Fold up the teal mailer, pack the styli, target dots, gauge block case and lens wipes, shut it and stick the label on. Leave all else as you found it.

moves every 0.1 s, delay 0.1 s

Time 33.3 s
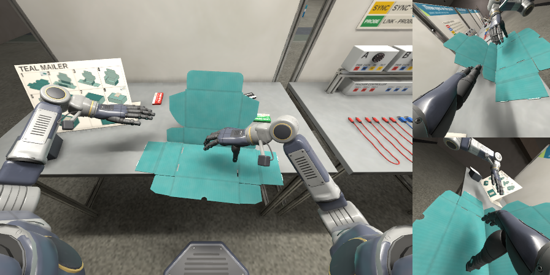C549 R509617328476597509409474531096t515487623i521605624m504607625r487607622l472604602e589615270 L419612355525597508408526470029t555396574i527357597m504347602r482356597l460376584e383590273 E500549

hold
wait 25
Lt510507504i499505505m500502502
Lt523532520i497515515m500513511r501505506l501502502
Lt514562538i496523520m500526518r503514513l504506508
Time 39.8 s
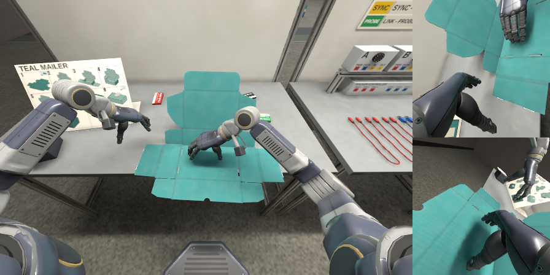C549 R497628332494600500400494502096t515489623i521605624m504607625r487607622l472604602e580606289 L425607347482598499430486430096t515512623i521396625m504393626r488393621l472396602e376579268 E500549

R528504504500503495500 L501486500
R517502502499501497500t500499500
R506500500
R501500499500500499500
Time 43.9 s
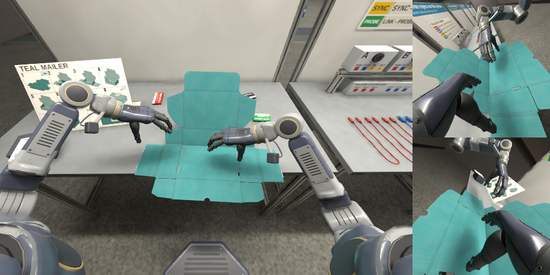C549 R513616328476597507407475525096t515487623i521605624m504607625r487607622l472604602e590614270 L448602339517598505406517471096t515512623i521396625m504393626r488393621l472396602e382590271 E500549

hold
hold
Ri499500500m500494500r500499500
Ri497500500m500471496r500482501l500495503
Ri496500500m501446477r501452490l503467506
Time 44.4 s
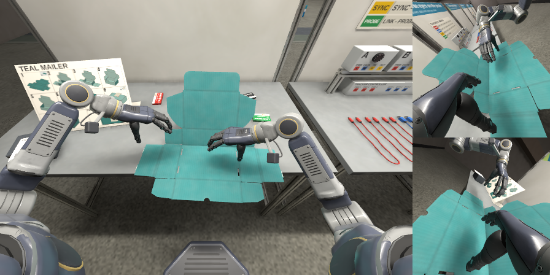C549 R513616328476597507407475525096t515487623i521606624m504605625r487606622l472604602e590614270 L448602339516599505406517471096t515512623i521396625m504393626r488393621l472396602e381589271 E500549

Ri496500500m502449460r502438461l507440489
Ri497500500m502471456r502458450l507444459
Rm501491473r501485463l502473455
Rm500499490r501499482l501496474
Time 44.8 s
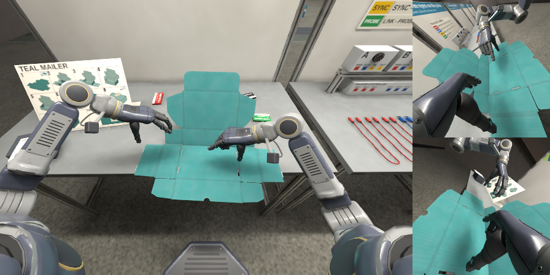C549 R513616328476597507407475525073t515487623i516605624m506545586r489541585l478543590e590614270 L448602339516599505406517471096t515512623i521396625m504393626r488393621l472396602e381589271 E500549

Rm500499497
Rr500500496l501500498
Rr500500498
Rl500500498 B493499500
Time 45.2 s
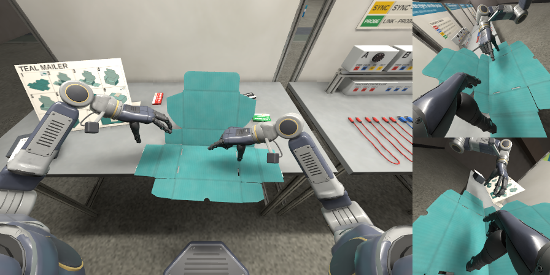C549 R513616328476597507407475525072t515488623i515606624m506544575r490540568l479539563e590614270 L448602339516599505406517471096t515512623i521396625m504393626r488393621l472396602e381589271 E500549

Rl500500498 B479497501
B465494503
B460493503
Rl500500499 B465494502
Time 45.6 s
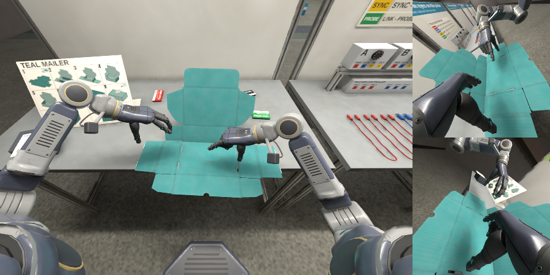C549 R513617327476597506407475525072t515488623i515606624m506543574r490540566l479539561e591614267 L448603338516599504406517471096t515512623i521396625m504393626r488393621l472396602e381589268 E500549

B479497501
hold
hold
hold
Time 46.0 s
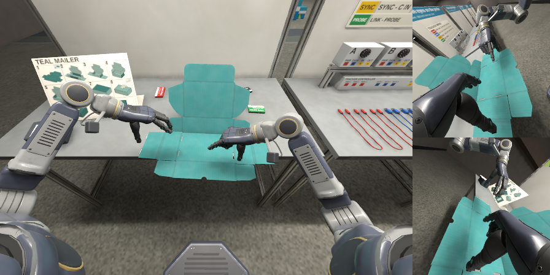C548 R512616329475597507407474525072t515488623i515606624m506543574r490540566l478539560e590614272 L448602340516599506406517471096t515512623i521396625m504393626r488393621l472396602e381590274 E500549

hold
hold
L501497495501500500500
hold
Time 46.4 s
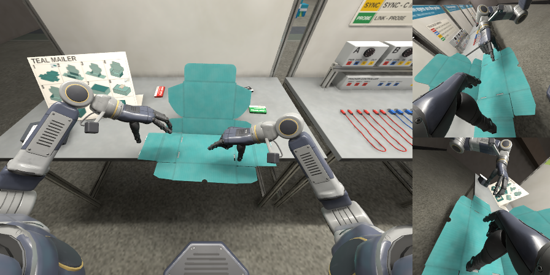C549 R513616328476597507407475525072t515488623i515606624m506543574r490540566l478539560e590614270 L448602339516599505406517471096t515512623i521396625m504393626r488393621l472396602e381589271 E500549

hold
hold
hold
hold
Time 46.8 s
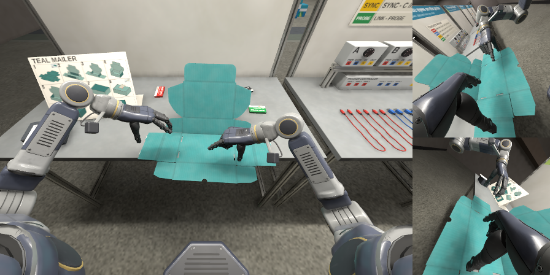C549 R513616328476597506407475525072t515488623i515606624m506543574r490540566l478539560e590614270 L448602339516599505406517471096t515512623i521396625m504393626r488393621l472396602e381590271 E500549

hold
hold
hold
hold
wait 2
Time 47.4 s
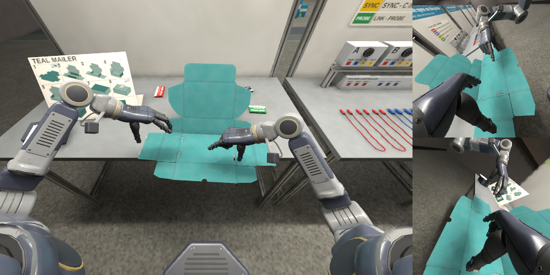C549 R513616328476597507407475525072t515488623i515606624m506543574r490540566l478539560e590614270 L448602339516599505406517471096t515512623i521396625m504393626r488393621l472396602e381590271 E500549

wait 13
R499500497501500502500 L503501501500501500500
R490499485504502512500 L519510509500506501500
R481498473507504522500e475538446 L537519517500511501500
R483497474507504521500e470534446 L536518516500511501500
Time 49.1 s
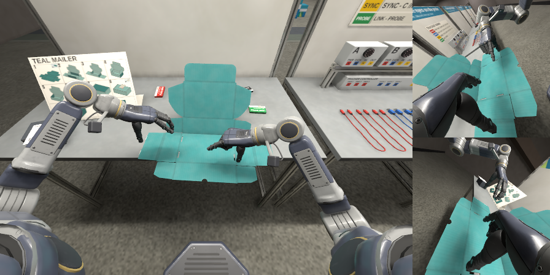C549 R511616326469594509409467526072t515488623i515606624m506543574r490540566l478539560e588619265 L451604341516599505405517475096t515512623i521396625m504393626r488393621l472396602e383590274 E500549

R489497483504503514500 L524512510500507501500
R492499488503502509500 L515507506500504501500
R492501489503501508500 L513507505500504500500
R493502489502501508500 L513507506501504500500
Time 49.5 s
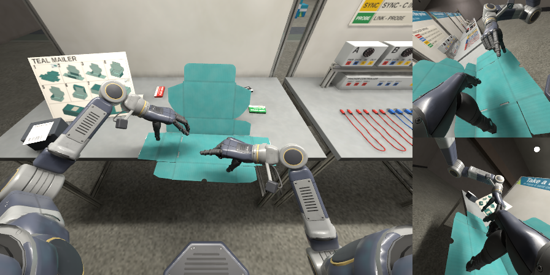C549 R504615318448583519421444526072t515488623i515606624m506543574r490540566l478539560e574630246 L463610346515599502402515487096t515512623i521396625m504393626r488393621l472396602e390590285 E500549

R494501490502502508500 L514507505501504501500
R494501490503502508500 L514507505500504501500
R494501490503502508500e412500483 L514507505500504501500e510496511
R493504489503502507500e407488487 L514509504500503502500e509496510
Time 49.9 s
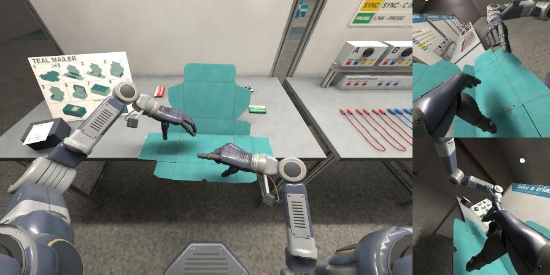C549 R500615314438575524430434526072t515488623i515606624m506543574r490540566l478539560e551635234 L469614349514599501401514493096t515512623i521396625m504393626r488393621l472396602e395590290 E500549

R492510486503502507500e422479486 L516511502500501503500e510498510
R493512485503502507500e445478484 L518512501500501504500
R494513484502502506500e462479483 L519512501501501504500
R495513485502503506500 L519511502501501504500
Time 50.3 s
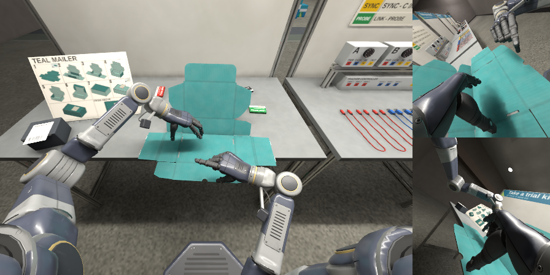C549 R497618310431565530439424525072t515488623i515606624m506543574r490540566l478539560e516628228 L476619351510600500401510496096t515512623i521396625m504393626r488393621l472396602e400588294 E500549

R494517485503504508500 L519514501500501504500
R491531479506506512500e467472484 L522521500500501505500
R489544477508509515500e464468494 L521526499500500506500
R491549485507512514500e481483500 L513524499
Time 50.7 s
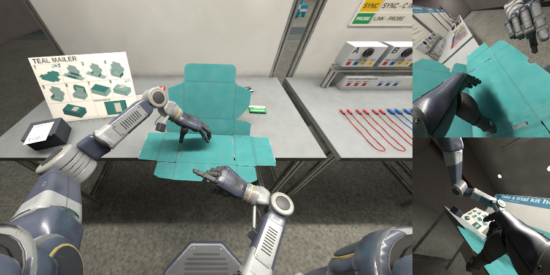C549 R493627303425553539452415524072t515488623i515606624m506543574r490540566l478539560e501616220 L484626352503600500400503498096t515512623i521396625m504393626r488393621l472396602e406589298 E500549

R495549496506512510500e501502501 L504517499
R499544504504508506500e517515499 L500510499
R501534510502504503500e520518503 Lm499501501
R501522515501502501500 L500508499
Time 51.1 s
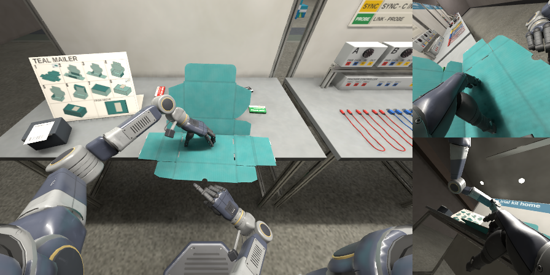C549 R491647301425536556471407521072t515488623i515606624m506543574r490540566l478539560e500615221 L488632352502600501400502497096t515512623i521396625m504393625r488393621l472396602e409591299 E500549

R499512517
R497504518500501500500
R496497516
R498487508499501499500
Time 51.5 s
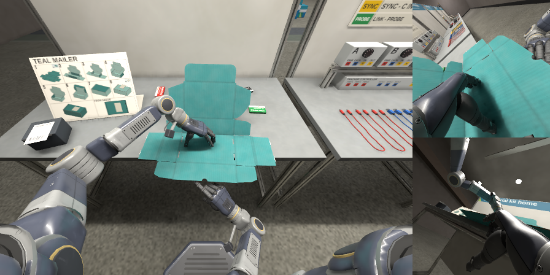C549 R490653308426534557473406520072t515488623i515606624m506543574r490540566l478539560e504620224 L488632352503600501400503498096t515513623i521396625m505393625r488393621l472396602e408591299 E500549

R500479500
R501477498499502498500
R501476501498503498500 Lm499501502
R502476505498503498500 Lm498501502
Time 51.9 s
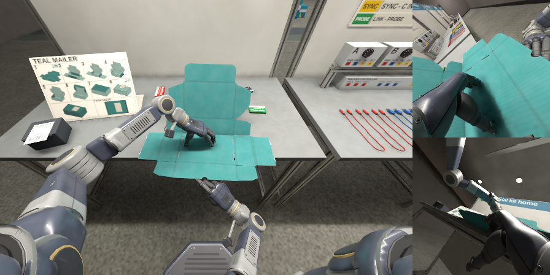C549 R489647310427537558471407523070t515488623i515602625m506543574r490540566l478539560e501617222 L488632352503600501400503498096t515513623i521396625m505393625r488393621l472396602e408591299 E500549

R502477508498503498500i500509497e490491499
R502478512497503496500i500511496e491492500
R503480514495503495500i499513495e494493500
R504482516494503494500i499515495e496496501
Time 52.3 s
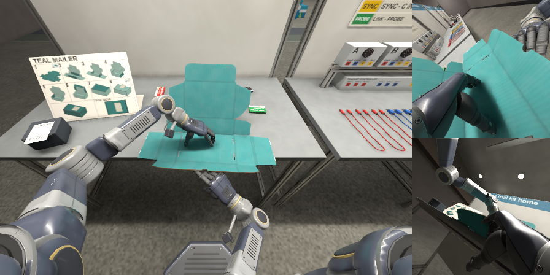C549 R490637314432543559467410528068t515487623i516597626m506543574r490540566l478539560e497612221 L488632352503600501400503498096t514513623i521396625m504394625r488393621l472396602e408591299 E500549

R505484518493503492500i498515494e497498503 Lt502498500
R505487520491504491500i498514494
R504490521490506491500i497509495 Lt503498500
R504495521489507490500i497507496 Lt503497501m501502502
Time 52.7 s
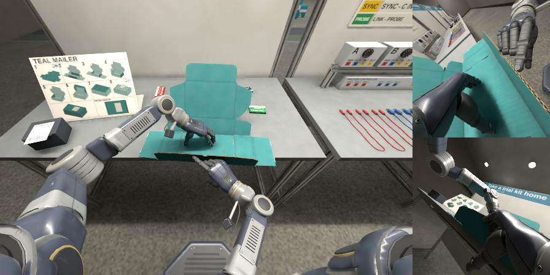C549 R491631321440557556458418539073t515487623i517608623m506543574r490540566l478539560e496612222 L488632353503600501400503498096t514512622i521396625m503393625r488393621l472396602e408591299 E500549

R504498520488507489500i497506496e494497509 Lt503497501
R503501518487507488500e491495512 Lt504496501
R503503514488506490500i498504497 Lt503495501m501503501
R503502507493504494500i498503498 Lt503496500
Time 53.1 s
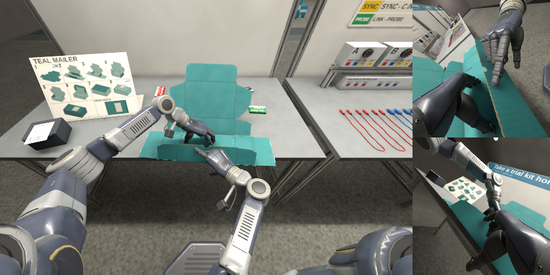C549 R493630329457575549450434557074t515488623i515609622m506543574r490540566l478539560e494611226 L488632353503600501400503497096t515512622i521396625m503392625r488393621l472396602e408591299 E500549

R502501502i498502498 Lt503497500
Ri498501499 Lt503497501m501505502
Ri498501499 L501508497
Ri498501499
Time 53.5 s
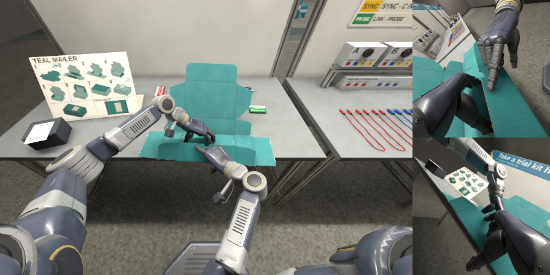C549 R494631331462580546449440562074t515488623i515609623m506543574r490540566l478539560e493610227 L488632353502600501400503497096t516511622i521396625m504392625r488393621l472396602e409591299 E500549

Ri498500499
hold
R501502496502499503500e498497499 Lm501505501
R499502483511494511500i498500500e494492497
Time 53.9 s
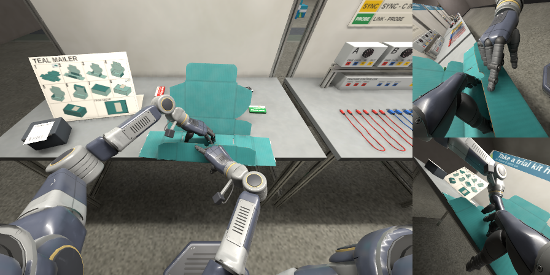C549 R494631331462580547449440561073t515488623i515607623m506543574r490540566l478539560e493610227 L488632353503600501400503497096t516511623i521396625m504393625r488393621l472396602e409591299 E500549

R497502470520490519500i498500500e497495493
R495507461522490521500i499500500e504500488 Lt501497501
R498512458518492518500e507503488
R519504469509497509500i501499500e508507495 Lm502505502
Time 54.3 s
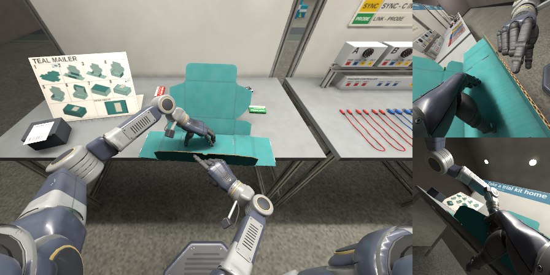C549 R491632318438553558462415536073t515488623i513607623m506543574r490540566l478539560e492608224 L488632352503600501400503497096t516511623i521396625m504393625r488393621l472396602e408591299 E500549

R544492484499501499500e510513503
R555485492494502494500i502500500e514518509
R557484493493503493500e520522513 Lt501497501
R557484495492503492500e527527516
